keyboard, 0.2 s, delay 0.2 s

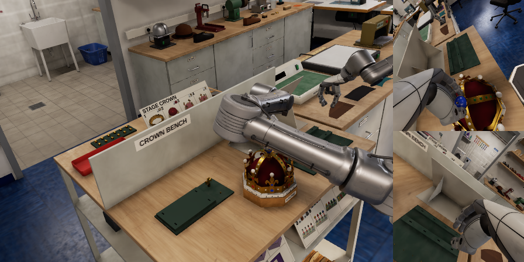R 500 696 1322, 0 100 -1, -67 0 75, 20, tips 16 33 134, 26 69 136, 7 69 135, -11 44 71. L 198 727 1077, -19 94 -27, -47 -33 -82, 23, tips 15 -31 134, 25 -70 135, 6 -69 135, -11 -46 60. Base. Camera 1797, -6 50 86, 99 11 0

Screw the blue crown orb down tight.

R> x1 L> e12 x15
